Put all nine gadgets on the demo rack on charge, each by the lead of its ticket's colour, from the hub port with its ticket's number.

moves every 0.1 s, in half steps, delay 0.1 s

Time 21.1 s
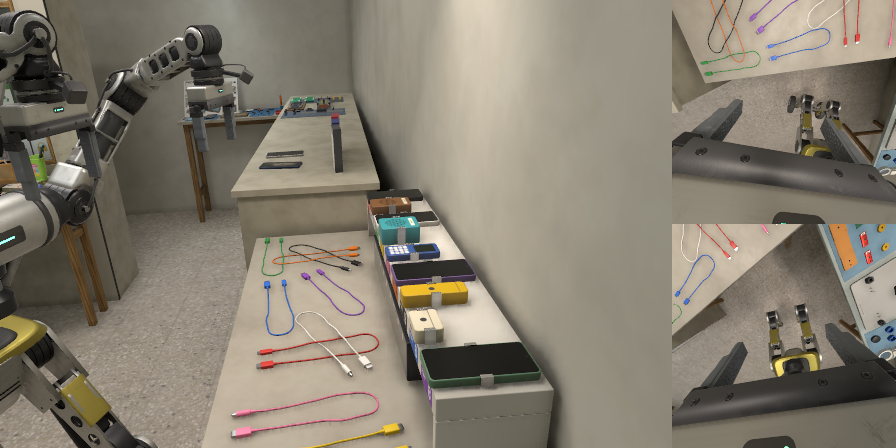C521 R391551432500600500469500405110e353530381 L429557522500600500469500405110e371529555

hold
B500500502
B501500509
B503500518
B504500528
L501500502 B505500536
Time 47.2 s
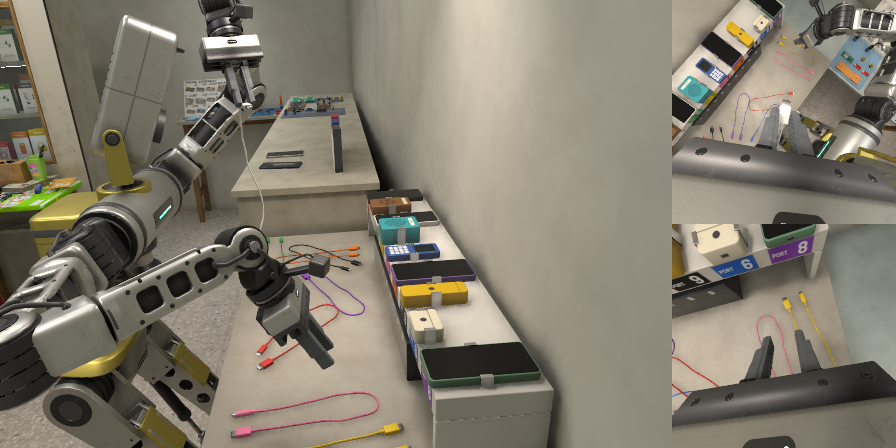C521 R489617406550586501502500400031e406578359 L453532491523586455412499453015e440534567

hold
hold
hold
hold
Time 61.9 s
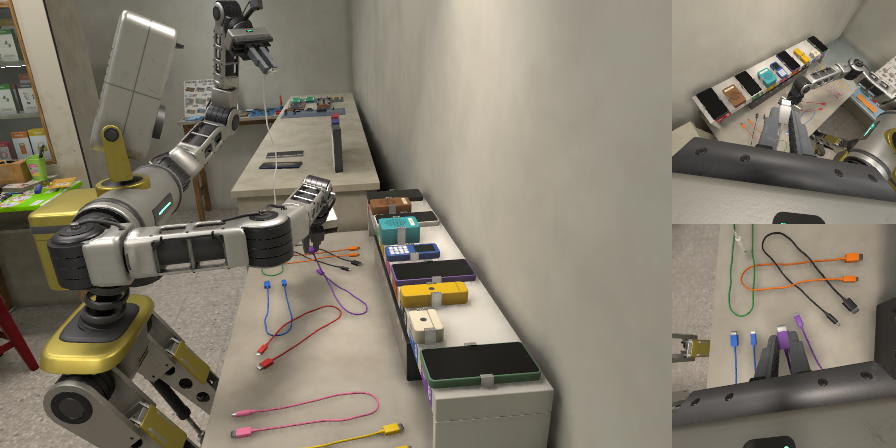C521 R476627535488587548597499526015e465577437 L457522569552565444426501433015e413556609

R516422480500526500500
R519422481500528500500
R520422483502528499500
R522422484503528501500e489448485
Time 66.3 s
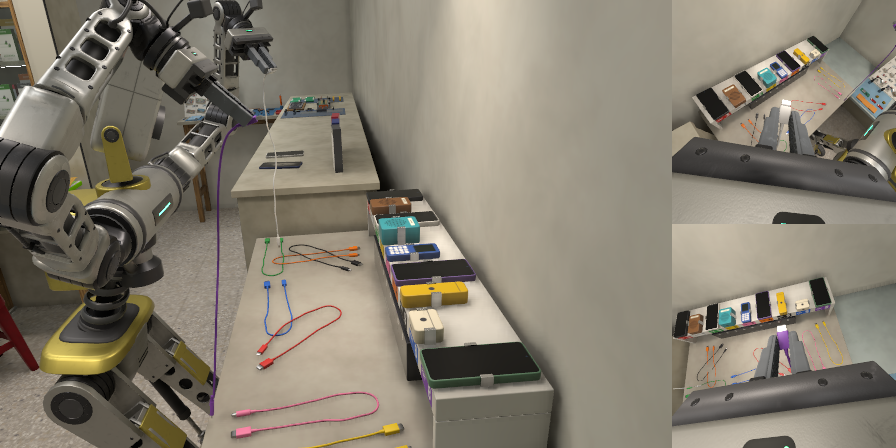C521 R464531437571570504505500400015e410534378 L457522569552565444426501433015e413556609

hold
hold
hold
hold
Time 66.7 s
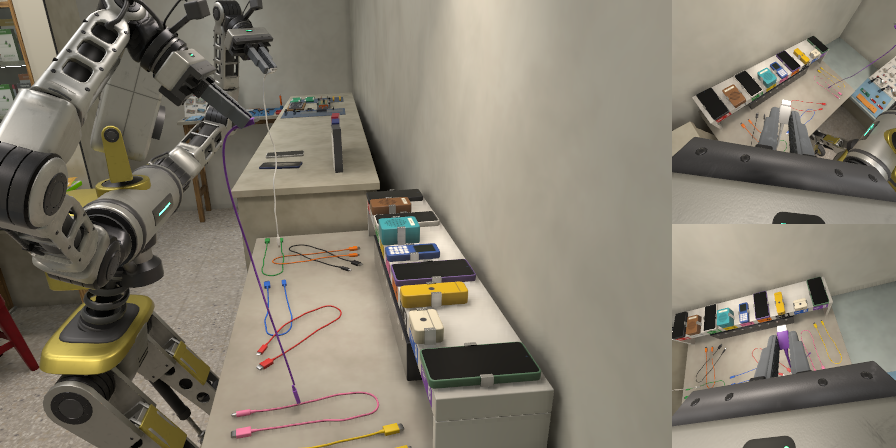C521 R463531436571570503504500400015e410534377 L457522569552565444426501433015e413556609

hold
hold
hold
hold
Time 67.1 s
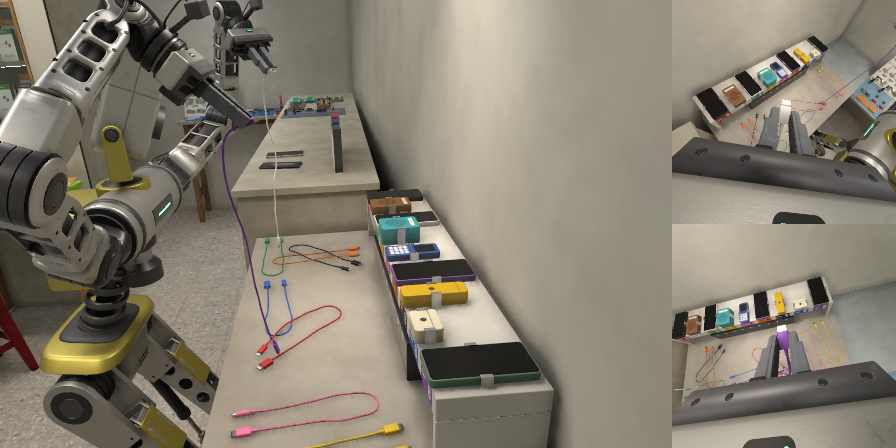C521 R463531436571570503504500400015e410534377 L457522569552565444426501433015e413556609

hold
hold
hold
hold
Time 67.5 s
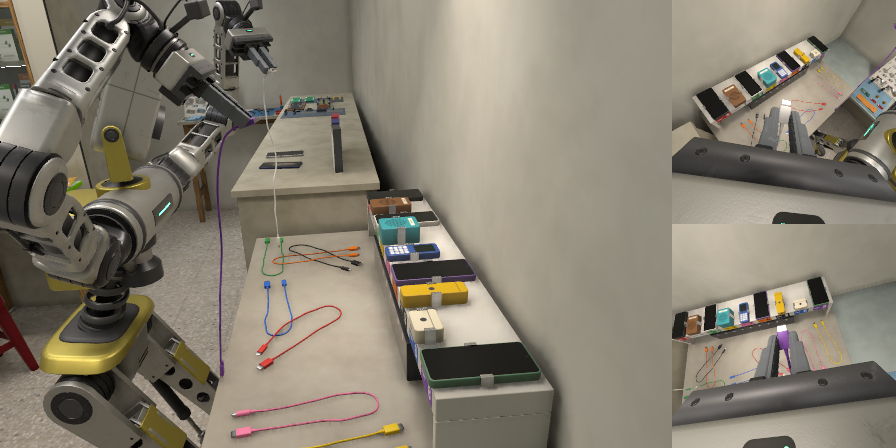C521 R463531436571570503504500400015e410534378 L457522569552565444426501433015e413556609

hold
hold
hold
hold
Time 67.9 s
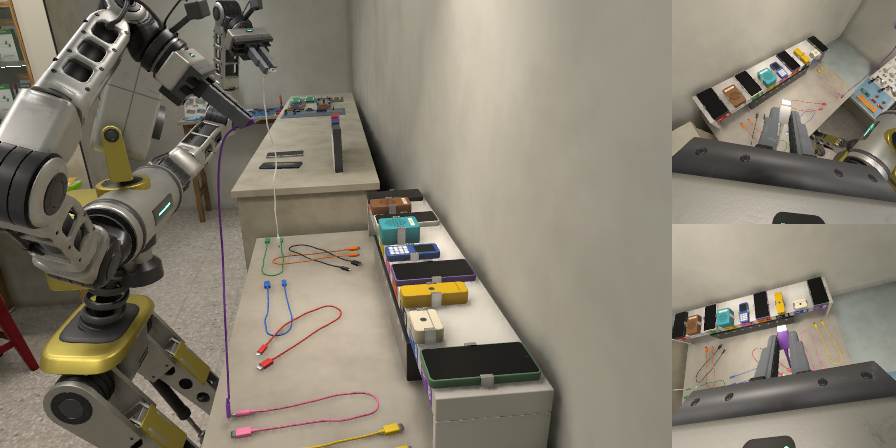C521 R463531436571570503504500400015e410534378 L457522569552565444426501433015e413556609

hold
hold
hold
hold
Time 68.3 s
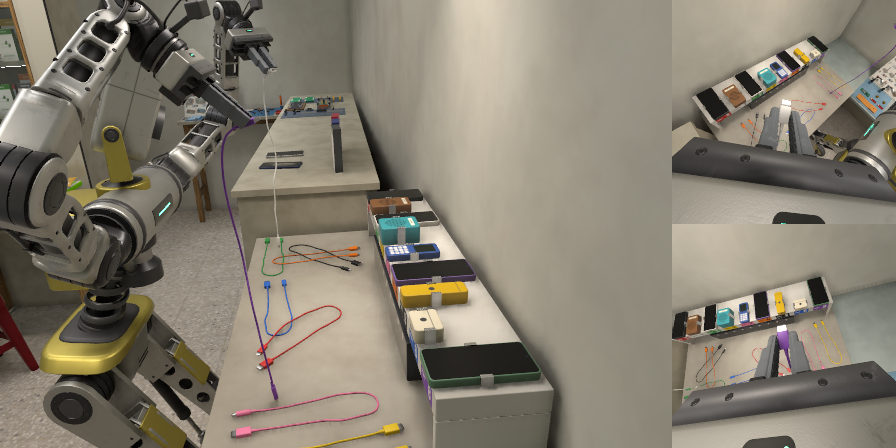C521 R463531436571570503504500400015e410534378 L457522569552565444426501433015e413556609

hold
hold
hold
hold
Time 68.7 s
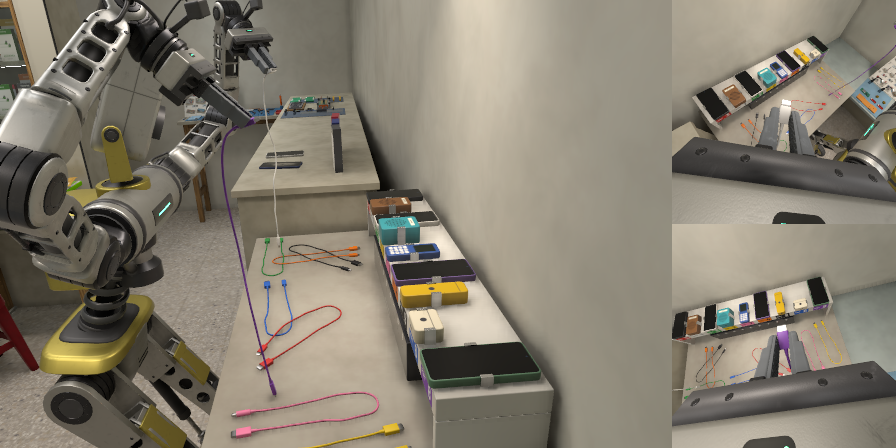C521 R463531436571570503504500400015e410534377 L457522569552565444426501433015e413556609

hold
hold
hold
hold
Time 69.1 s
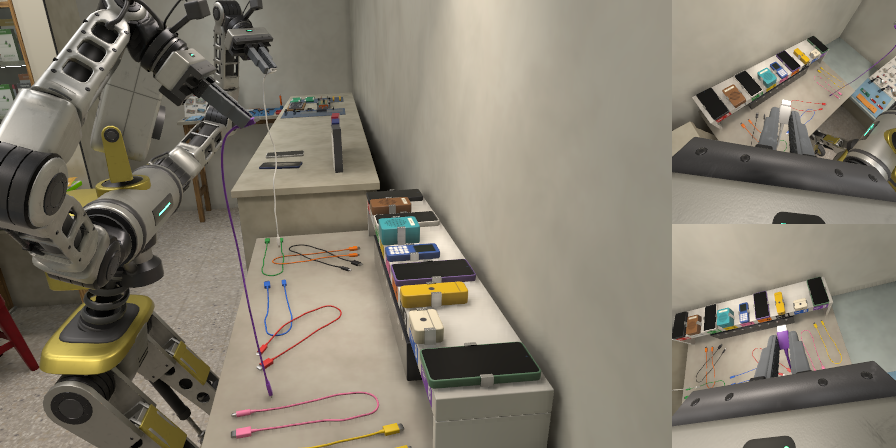C521 R463531436571570503504500400015e410534377 L457522569552565444426501433015e413556609

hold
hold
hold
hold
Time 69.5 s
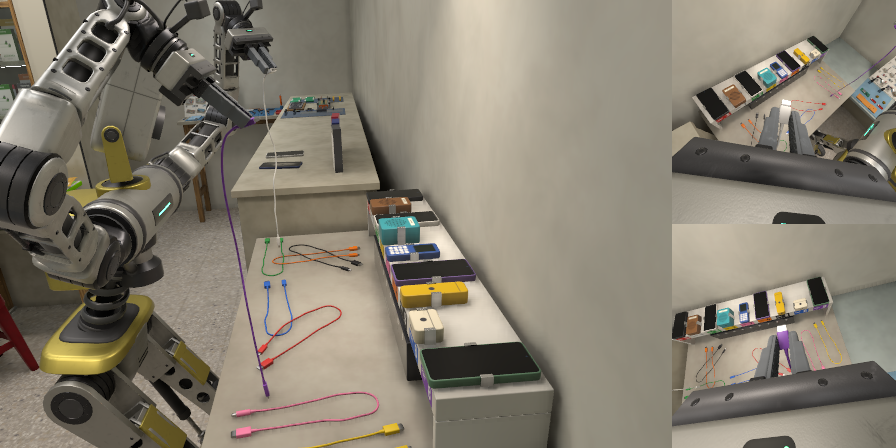C521 R463531436571570503504500400015e410534377 L457522569552565444426501433015e413556609

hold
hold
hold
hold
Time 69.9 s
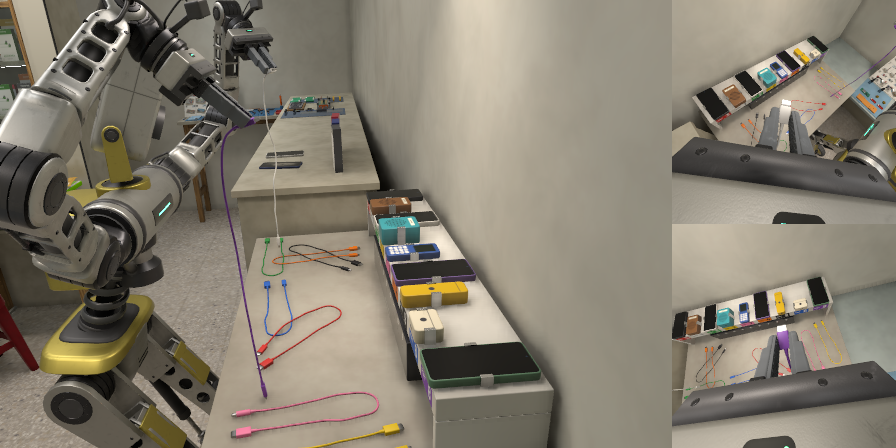C521 R463531436571570503504500400015e410534377 L457522569552565444426501433015e413556609

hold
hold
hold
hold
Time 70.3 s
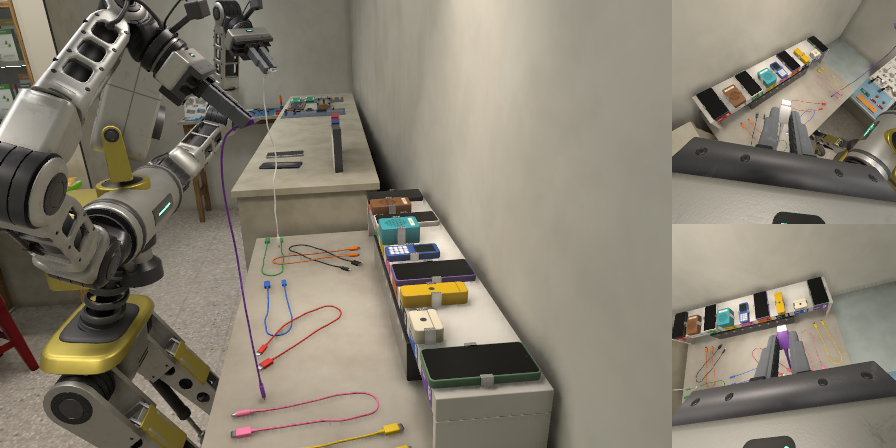C521 R463531436571570503504500400015e410534377 L457522569552565444426501433015e413556609

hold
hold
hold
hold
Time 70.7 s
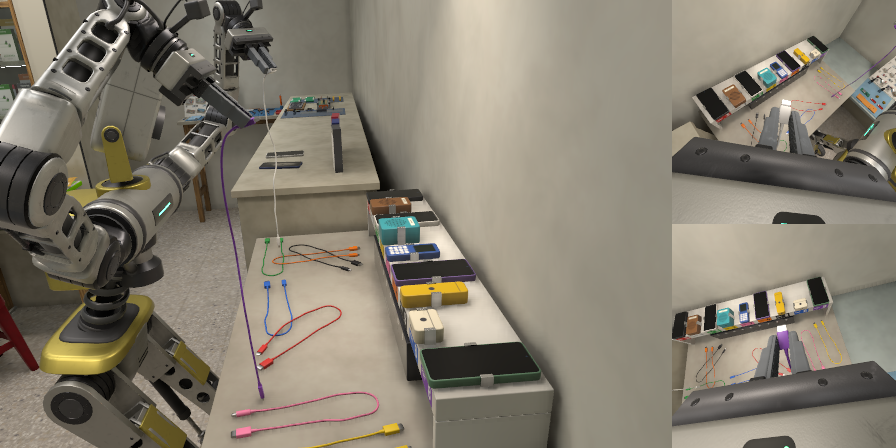C521 R463531436571570503504500400015e410534377 L457522569552565444426501433015e413556609

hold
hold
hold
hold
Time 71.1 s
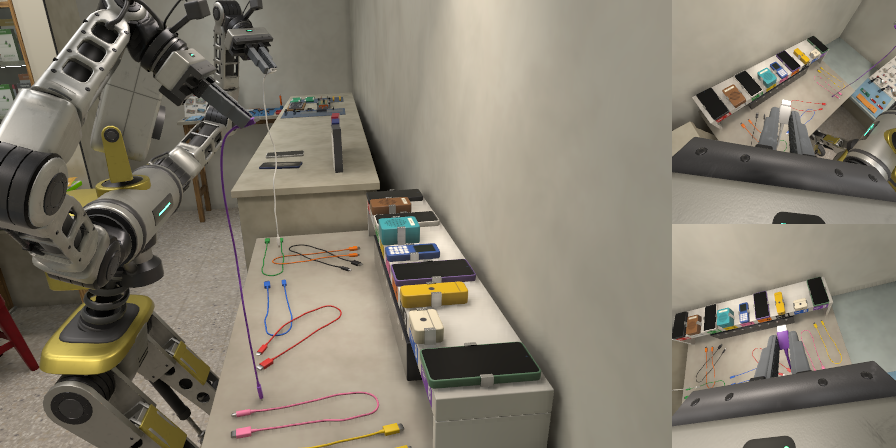C521 R463531436571570503504500400015e410534378 L457522569552565444426501433015e413556609

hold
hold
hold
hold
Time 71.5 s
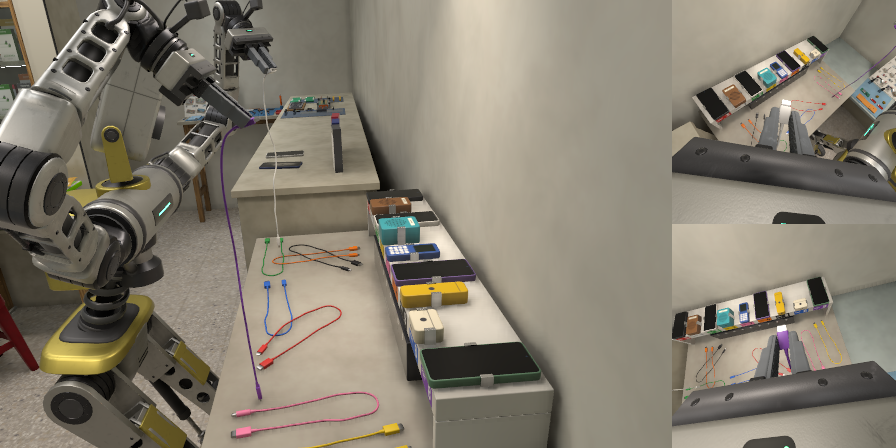C521 R463531436571570503504500400015e410534378 L457522569552565444426501433015e413556609

R504504501
R513510500501500502500
R523518501499500503500
R532526502499500504500
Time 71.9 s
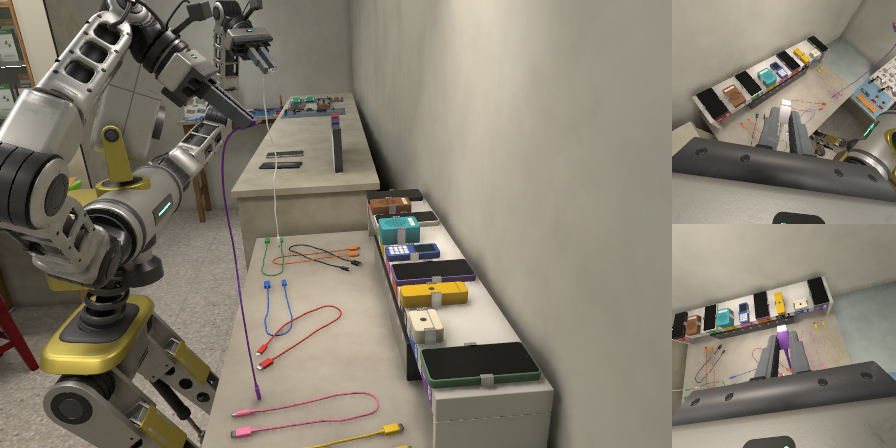C521 R466533436570571503504500400015e411535377 L457522569552565444426501433015e413556609

R541538503499498504500
R549546501499498504500
R549556501500500506500e518516496
R546560504500500506500
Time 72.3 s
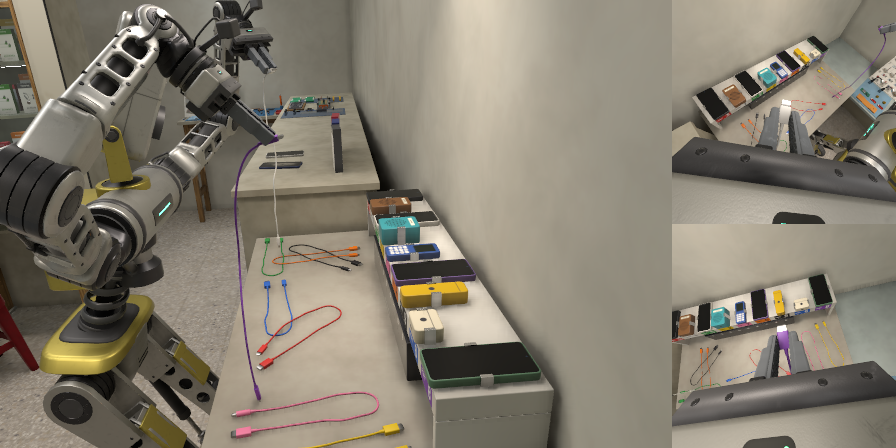C521 R474541437568573503505500400015e415538377 L457522569552565444426501433015e413556609

R540564508500500506500
R537568509500500506500
R532570513500500506500
R527570516500500506500
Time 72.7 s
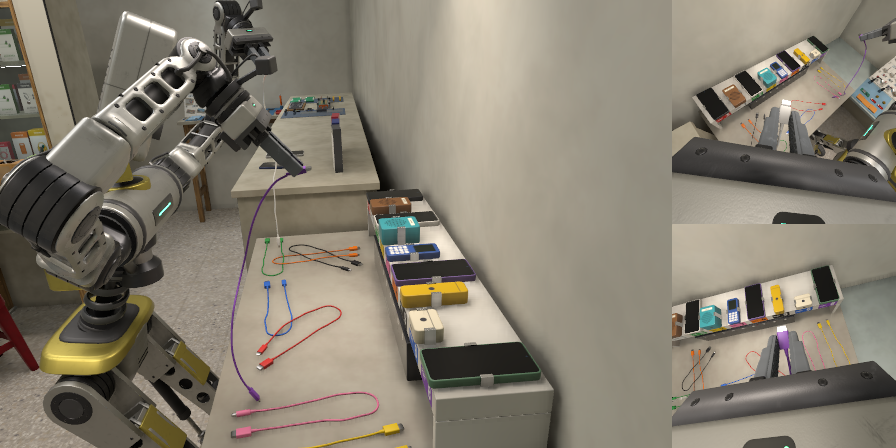C521 R483555438564577503505500400015e420542376 L457522569552565444426501433015e413556609

R523570520500500506500e520508504
R522570520500500506500
R519570525500500506500
R517568532500500506500
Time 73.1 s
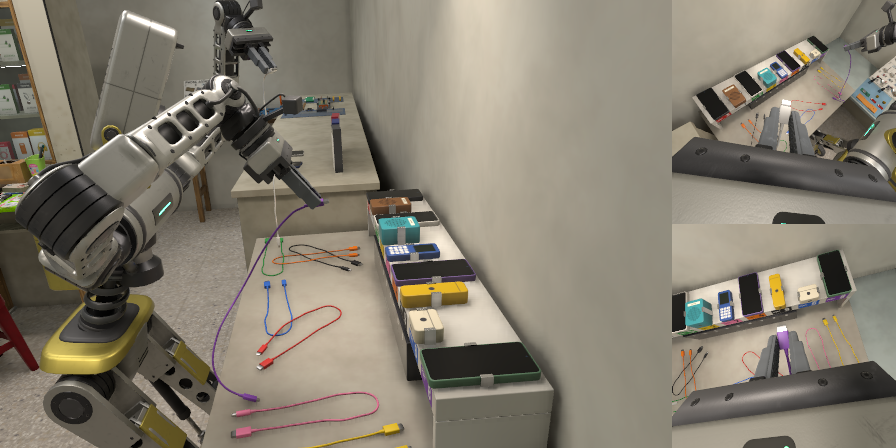C521 R489572443560580503504500400015e426544378 L457522569552565444426501433015e413556609

R514562542499500504500
R510556549499500504500e535492535
R508552556500498506500
R507552559500498506500
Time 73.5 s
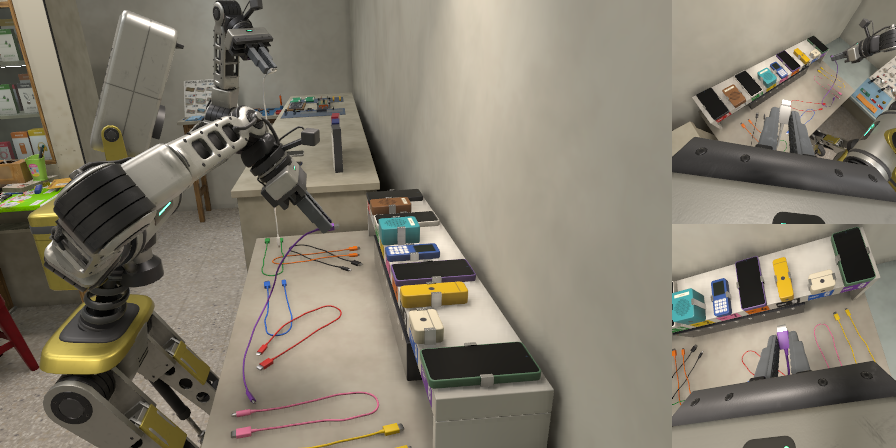C521 R491583451557582502504500400015e434543385 L457522569552565444426501433015e413556609

R509554558499500504500
R513556552499500504500
R516560541501500504500
R520564527501500504500e531516530
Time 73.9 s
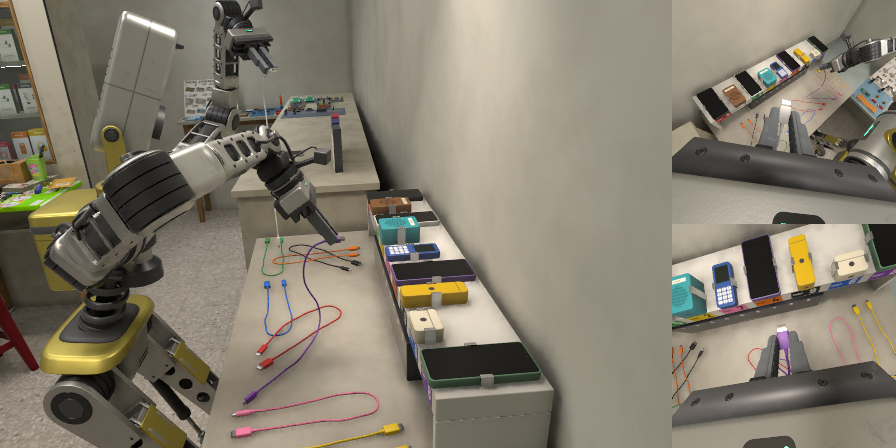C521 R494595463554584502505499400015e443544394 L457522569552565444426501433015e413556609

R525566517501500504500
R529568511
R530572509499500503500
R530572509499500503500
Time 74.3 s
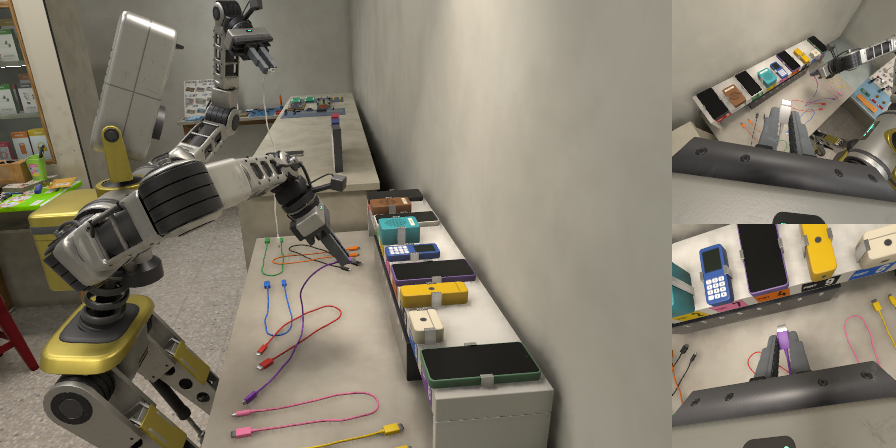C521 R500612467551586502504500400015e450550399 L457522569552565444426501433015e413556609

R530570507501500504500e523530518
R527568499
R523564480501498502500
R518558460499498503500
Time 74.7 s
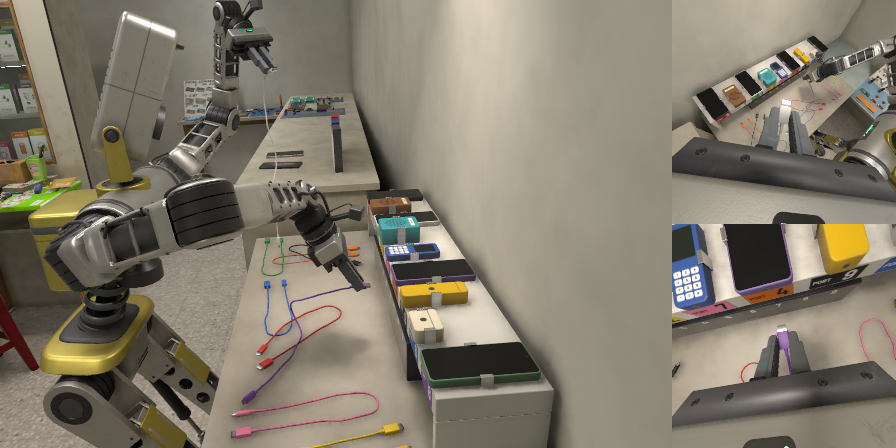C521 R505625467550587502504500400015e454557401 L457522569552565444426501433015e413556609

R519554449
R520552453501500502500
R525544466
R527534480e504514499
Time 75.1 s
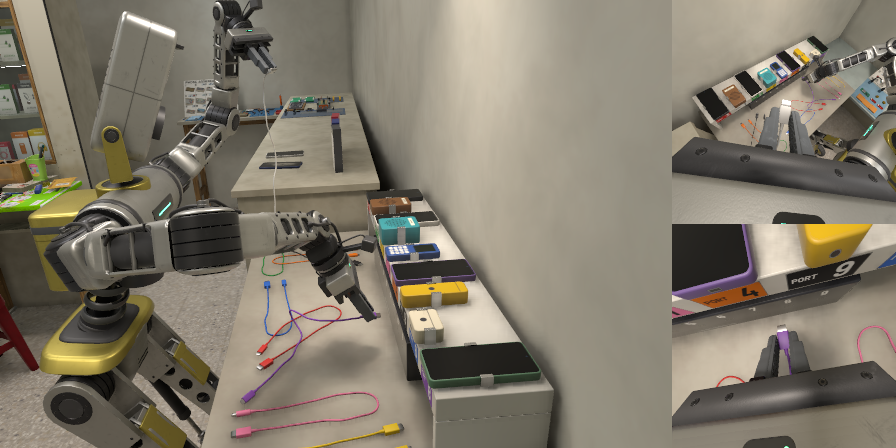C521 R510637457548588503505500400015e453564395 L457522569552565444426501433015e413556609

R522522491
R514514497
hold
R502502499
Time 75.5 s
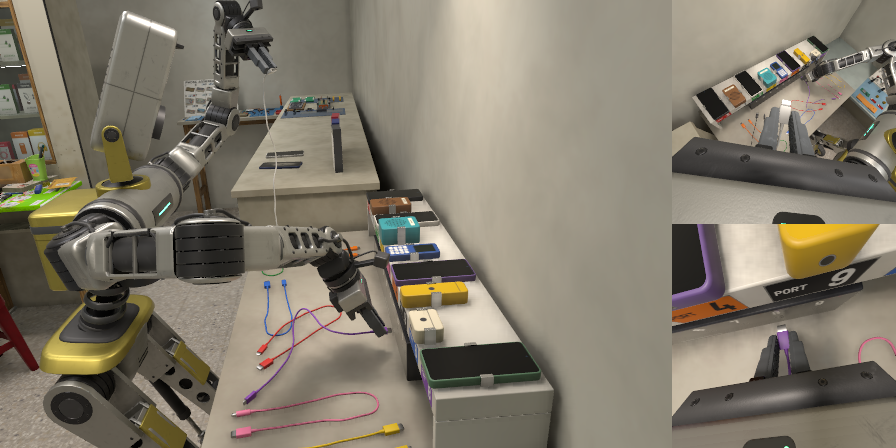C521 R513641456548588503505500400015e454566396 L457522569552565444426501433015e413556609

hold
hold
hold
hold
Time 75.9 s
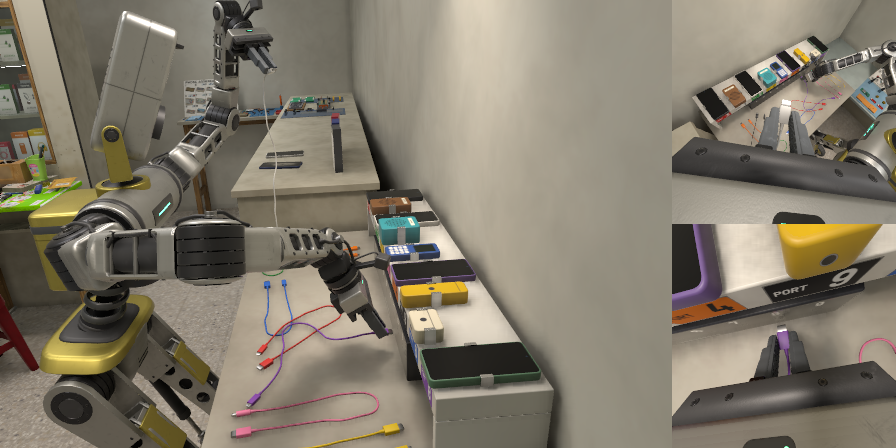C521 R514641456548588503505500400015e454566396 L457522569552565444426501433015e413556609

hold
R503498501
R505498503
R505500503
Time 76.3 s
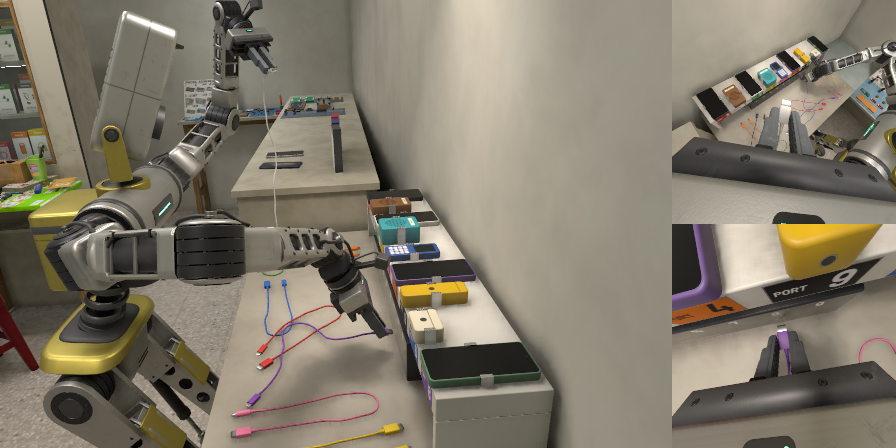C521 R514641456548588503505500400015e454566396 L457522569552565444426501433015e413556609

R507500502
R507500502
R505498503
R504500501
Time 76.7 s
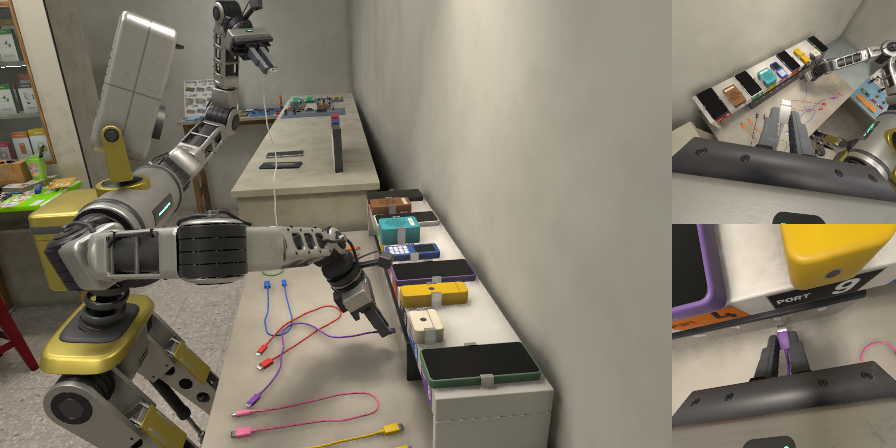C521 R515641456548588503505500400015e455566397 L457522569552565444426501433015e413556609

R504498499
R504500499
hold
R503500501
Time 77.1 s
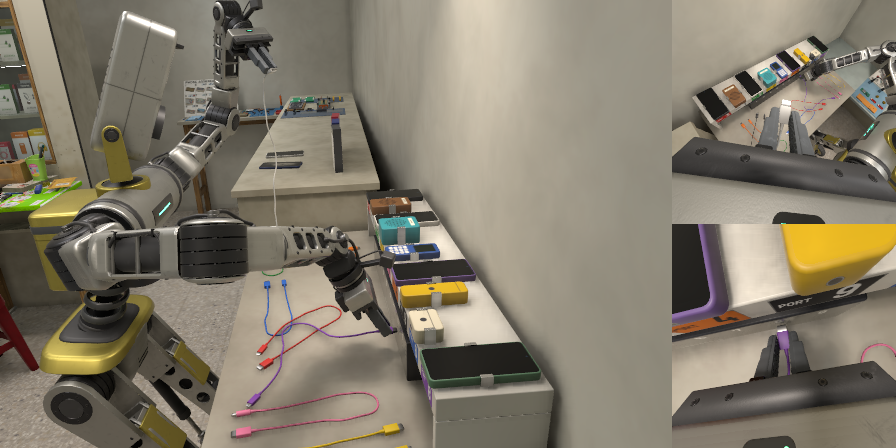C521 R516640456548588503505500400015e455566397 L457522569552565444426501433015e413556609

R503500501
R503500501
R504500501
R504500501
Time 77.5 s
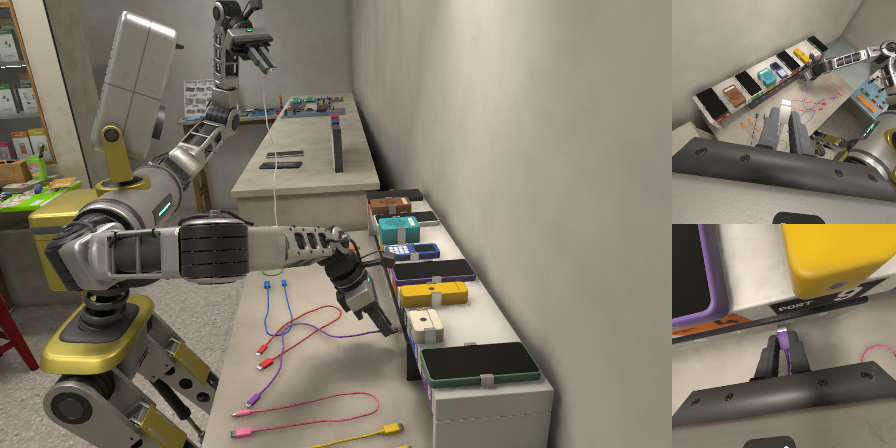C521 R517641456548588503505500400015e455566398 L457522569552565444426501433015e413556609

R504500501
R506500500
R507500502
R509500501
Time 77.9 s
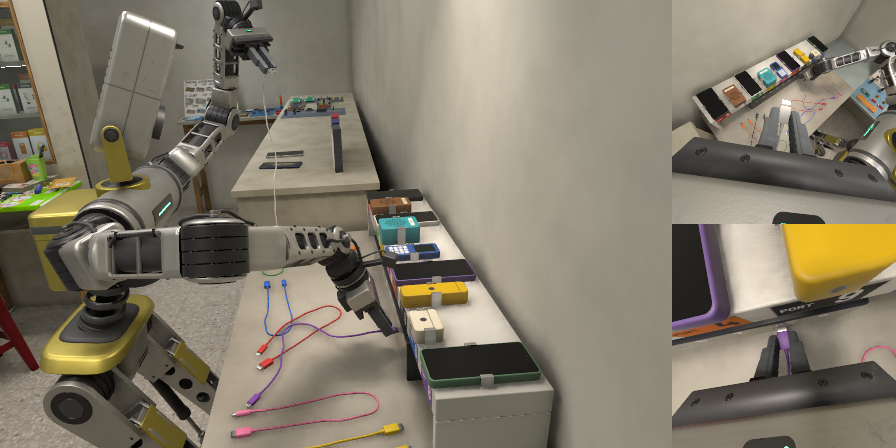C521 R517640456548588503505500400015e455566398 L457522569552565444426501433015e413556609

hold
R509500501
R509500501
R511500501
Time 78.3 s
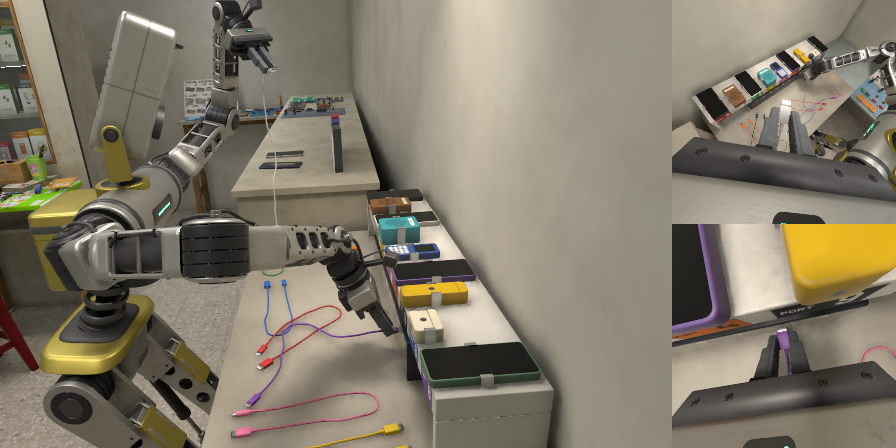C521 R517640456547588502505500400015e455566398 L457522569552565444426501433015e413556609

R511500503
R511500503
L503500501
hold
hold
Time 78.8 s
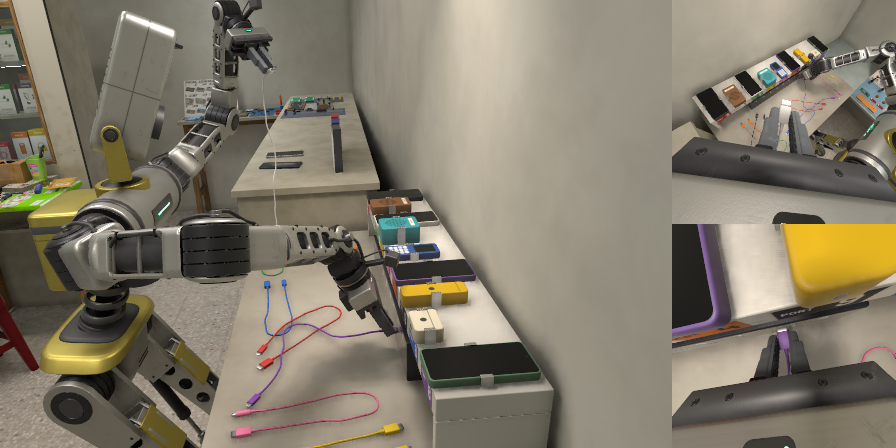C521 R517640456547588502505500400015e455566398 L457522569552565444426501433015e413556609

hold
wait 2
R511500503
R513498502
hold
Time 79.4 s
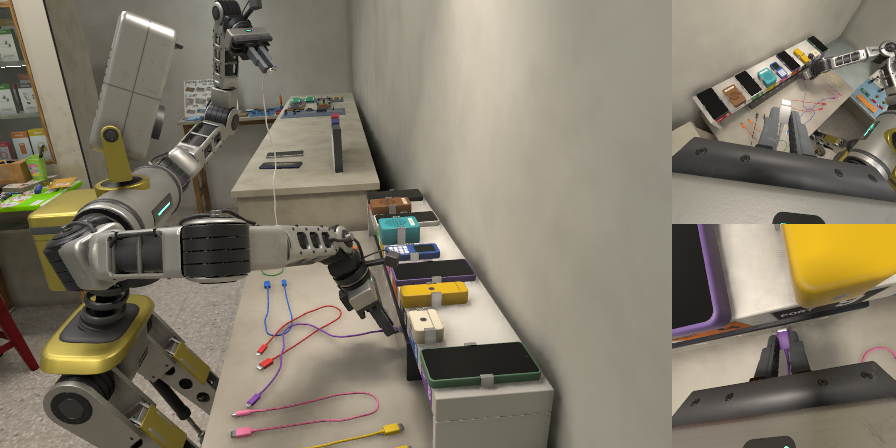C521 R518640456547588502505500400015e455566398 L457522569552565444426501433015e413556609

R515498501
R517500501
hold
R513500500
